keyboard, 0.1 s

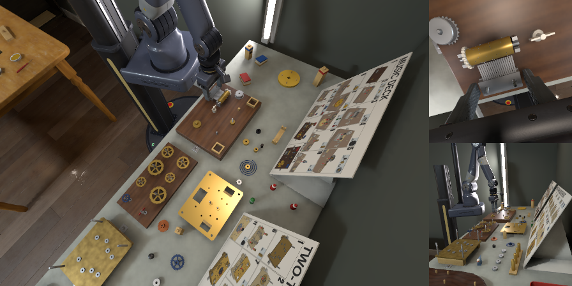R -56 666 537, 0 100 0, -59 0 -81, 69. Base. Camera 720, -7 90 42, 100 8 0

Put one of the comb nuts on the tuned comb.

> d1 r5
